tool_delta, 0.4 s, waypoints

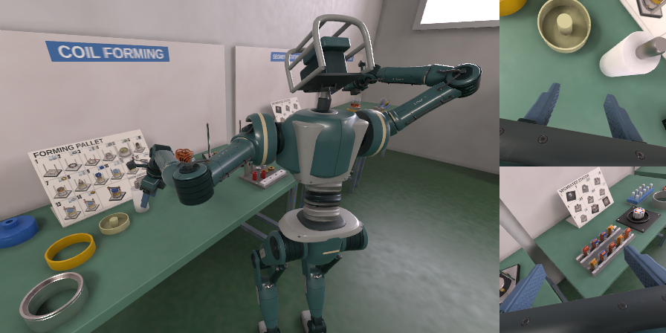R 477 154 1217, -20 47 86, 97 0 23, 110. L -378 500 735, -38 92 5, 7 -2 100, 63. Base. Camera 599, 1 43 90, 100 -2 0

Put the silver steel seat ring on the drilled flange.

R500500500 L537343509513494464500 B500500500
